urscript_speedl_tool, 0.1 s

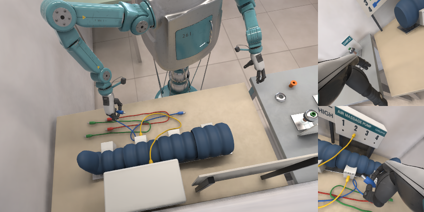R -258 910 415, 25 97 7, -21 12 -97, 4, tips 18 33 106, 18 60 108, 6 45 63. L 460 996 672, 0 100 0, -48 0 88, 96, tips 15 12 123, 21 -106 124, 4 -106 125. Base. Camera 1928, -6 90 44, 100 7 0

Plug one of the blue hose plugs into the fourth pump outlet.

speedl(in_tool([0.015, 0.065, -0.036, 0.00, 0.06, 0.41]), a=5) # right
rq_move(255) # right
set_thumb([0.000, 0.000, 0.000]) # right
set_index([0.000, 0.000, 0.000]) # right
set_middle([0.000, 0.000, 0.000]) # right
speedl(in_tool([0.000, 0.000, 0.000, 0.00, 0.00, 0.00]), a=5) # left
rq_move(0) # left
set_thumb([0.000, 0.000, 0.000]) # left
set_index([0.000, 0.000, 0.000]) # left
set_middle([0.000, 0.000, 0.000]) # left
set_base([0.000, 0.000, 0.00])
